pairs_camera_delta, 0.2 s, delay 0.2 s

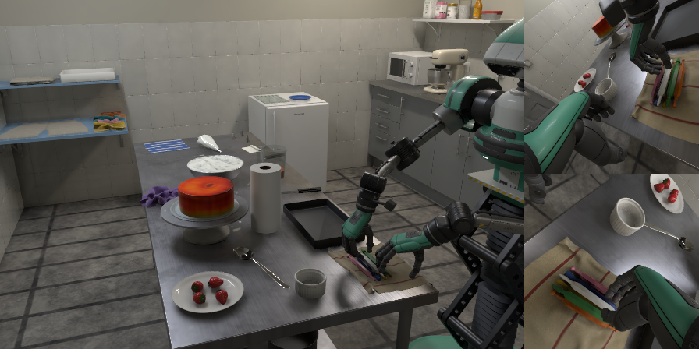R 314 238 1409, 36 83 43, -86 47 -17, 17, tips 15 30 125, 21 63 126, 4 63 125, -12 63 122, -28 65 109. L 358 250 1207, -12 91 39, 91 25 -32, 60, tips 15 -10 124, 21 -84 125, 4 -85 125, -13 -85 121, -28 -87 109. Base. Camera 1594, -1 -94 -34

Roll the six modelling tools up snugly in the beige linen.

R: position x=-1 y=-7 z=-3 rotation rx=+0.0 ry=+0.0 rz=-0.1 grip=+1 thumb thumb_x=+0 thumb_y=+0 thumb_z=+0 index index_x=+0 index_y=+0 index_z=+0 middle middle_x=+0 middle_y=+0 middle_z=+0 ring ring_x=+0 ring_y=+0 ring_z=+0 little little_x=+0 little_y=-1 little_z=+0 | L: position x=+0 y=+0 z=+0 grip=-1 thumb thumb_x=+0 thumb_y=+0 thumb_z=+0 index index_x=+0 index_y=+0 index_z=+0 middle middle_x=+0 middle_y=+0 middle_z=+0 ring ring_x=+0 ring_y=+0 ring_z=+0 little little_x=+0 little_y=+1 little_z=+0 | base forward=+0 left=+0 turn_left=+0.0
